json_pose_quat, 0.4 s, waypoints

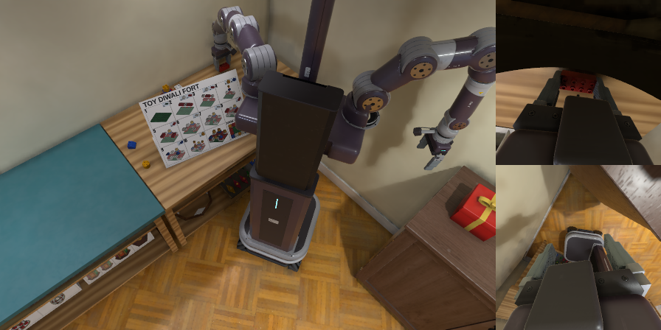R 146 -489 131, 0 0 -100, -94 -34 0, 94. L 462 535 26, 0 0 -100, 85 -52 0, 62. Base. Camera -775 -100 1148, 51 20 -83, 37 -93 0
{"right": {"position": [0.146, -0.489, 0.131], "rotation": [0.001, -0.819, 0.574, 0.001], "gripper": 0.094}, "left": {"position": [0.462, 0.535, 0.026], "rotation": [0.000, 0.872, 0.489, 0.002], "gripper": 0.062}, "base": [0.000, 0.000, 0.000]}

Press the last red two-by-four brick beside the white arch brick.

{"left": {"position": [0.347, 0.569, 0.075], "rotation": [0.000, 0.739, 0.674, 0.001], "gripper": 0.052}}
